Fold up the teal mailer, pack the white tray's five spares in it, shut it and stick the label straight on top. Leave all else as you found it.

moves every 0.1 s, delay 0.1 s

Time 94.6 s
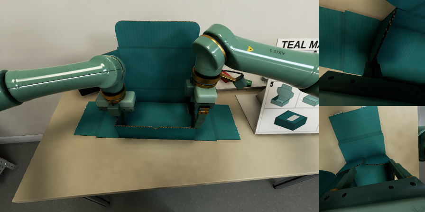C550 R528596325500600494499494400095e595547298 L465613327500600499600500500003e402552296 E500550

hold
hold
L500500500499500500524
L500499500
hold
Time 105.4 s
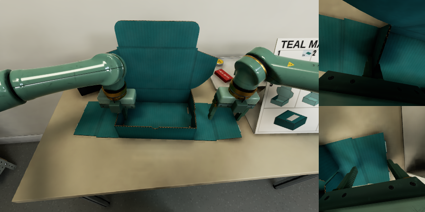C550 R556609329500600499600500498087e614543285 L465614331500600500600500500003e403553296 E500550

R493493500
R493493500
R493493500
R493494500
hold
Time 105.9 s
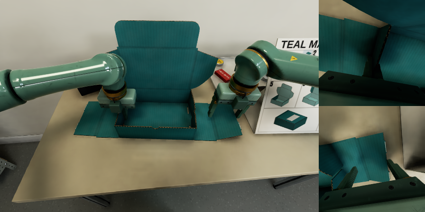C550 R555605329500600499600500498087e614541285 L465614331500600500600500500003e403553296 E500550

R495499500
hold
hold
hold
R494498500
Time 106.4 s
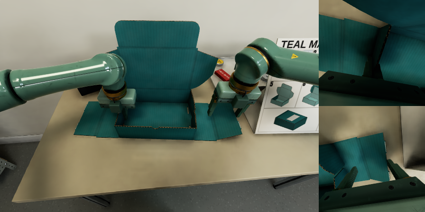C550 R555604329500600500600500498087e614541285 L465614331500600500600500500003e403553297 E500550

R492496500
R491495500
R491495500
R490495500
R490494500
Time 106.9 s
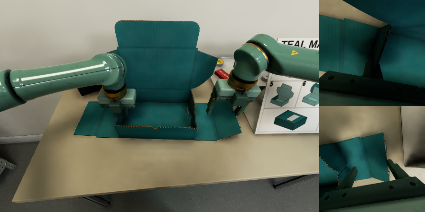C550 R553602329500600500600500498087e613539286 L465614331500600500600500500003e403553297 E500550

R489495501
R490495501
R490495501
R490496501
R490496500
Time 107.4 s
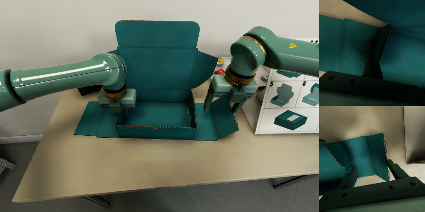C550 R549598329500600499600500498086e611538288 L465614331500600500600500500003e404553297 E500550

R491497500
R494498500
hold
R498501500
hold
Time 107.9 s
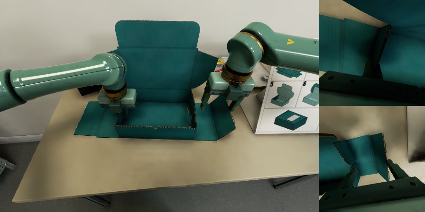C550 R546596329499600500600501498086e609537289 L465614331500600500600500500003e404553297 E500550

R497501501
R494501501500500501500
R490502502
R486502502
R483503502
R481505502
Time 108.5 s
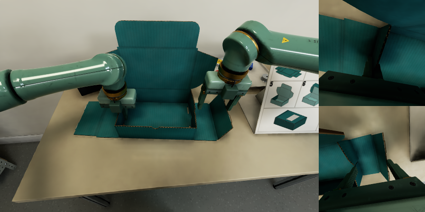C550 R543595329500600500600500498086e607537291 L465614331500600500600500500003e404553297 E500550

R481507501
R482511501
R484514501
R486516501
R488517501
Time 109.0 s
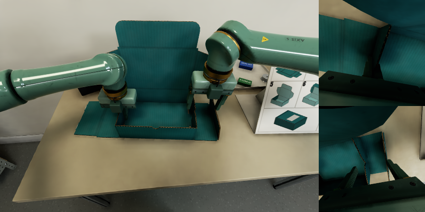C550 R533596330501600500600499498084e599537297 L465614332500600500600500500003e404553297 E500550

R492517502
R496516502
hold
R503512502500500502500
R502507501
